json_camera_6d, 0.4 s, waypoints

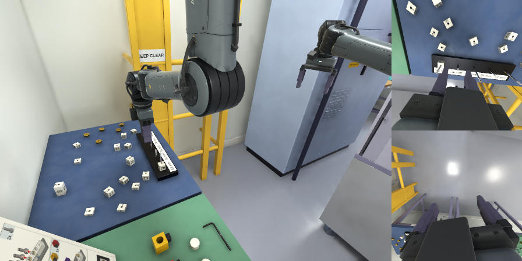R 484 -179 792, -3 87 50, 72 37 -59, 94. L -189 20 727, -3 86 50, -42 -47 78, 40. Base. Camera 538, 3 -87 -50
{"right": {"position": [0.484, -0.179, 0.792], "rotation": [0.693, -0.339, 0.636, 0.720, 0.368, -0.589], "gripper": 0.094}, "left": {"position": [-0.189, 0.020, 0.727], "rotation": [-0.909, 0.185, -0.375, -0.416, -0.468, 0.779], "gripper": 0.040}, "base": [0.000, 0.000, 0.000]}

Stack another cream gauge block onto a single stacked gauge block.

{"right": {"position": [0.484, -0.179, 0.792], "rotation": [0.693, -0.339, 0.636, 0.720, 0.367, -0.589], "gripper": 0.094}, "left": {"position": [-0.316, -0.076, 0.769], "rotation": [-0.936, 0.154, -0.316, -0.350, -0.477, 0.806], "gripper": 0.040}, "base": [0.000, 0.000, 0.000]}
